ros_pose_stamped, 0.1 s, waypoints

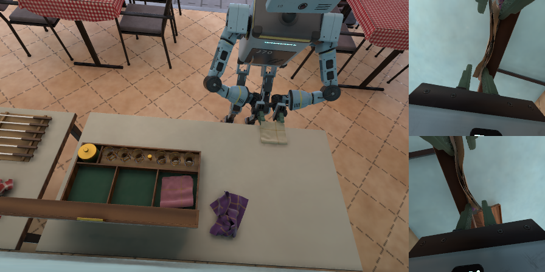R 497 -42 11, 97 7 23, -23 0 97, 24. L 497 69 11, 97 -6 23, 23 0 -97, 23. Base. Camera 1213 -401 1022, -50 2 -86, -6 100 6
right_pose: {position: {x: 0.4968, y: -0.0424, z: 0.0115}, orientation: {x: 0.418, y: 0.457, z: 0.572, w: 0.538}}
right_gripper: {position: 0.0236}
left_pose: {position: {x: 0.4966, y: 0.0693, z: 0.0114}, orientation: {x: -0.421, y: 0.455, z: -0.568, w: 0.541}}
left_gripper: {position: 0.0231}
base: {forward: 0.0000, left: 0.0000, turn_left: 0.000}

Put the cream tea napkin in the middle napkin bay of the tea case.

right_pose: {position: {x: 0.4987, y: -0.0428, z: 0.0071}, orientation: {x: 0.438, y: 0.476, z: 0.556, w: 0.521}}
right_gripper: {position: 0.0134}
left_pose: {position: {x: 0.4994, y: 0.0696, z: 0.0066}, orientation: {x: -0.442, y: 0.475, z: -0.552, w: 0.524}}
left_gripper: {position: 0.0137}
base: {forward: 0.0006, left: 0.0001, turn_left: 0.000}
